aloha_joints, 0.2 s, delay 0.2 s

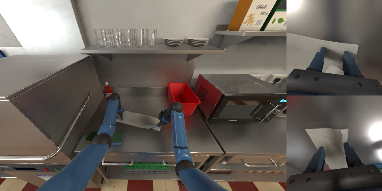R joints -2 30 100 22 -112 -62, 614 -120 64, 25 36 -90, -95 27 -15, 51. L joints 0 49 58 0 -108 -15, 693 221 15, 0 0 -100, 26 97 1, 47. Torso joints 621. Camera 118 0 664, 82 1 -58, 1 -100 0
[0.007, 0.860, 1.020, -0.005, -1.877, -0.269, 0.50, -0.034, 0.520, 1.750, 0.387, -1.962, -1.087, 0.54, 0.621]

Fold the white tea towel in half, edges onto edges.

[0.010, 0.860, 1.013, 0.001, -1.872, -0.271, 0.50, 0.048, 0.477, 1.694, 0.612, -1.942, -1.050, 0.40, 0.621]
